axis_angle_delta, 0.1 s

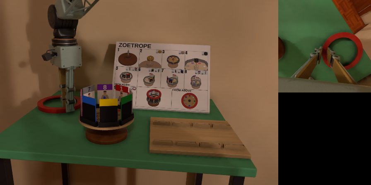R 817 753 28, 0 0 -100, 73 68 0, 21. Camera -74 413 377, 95 6 -30, 7 -100 3

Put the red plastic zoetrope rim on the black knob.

position: 0.0 0.0 1.2; rotation: 0.86 -0.47 -0.18 0.1; gripper: 1.2
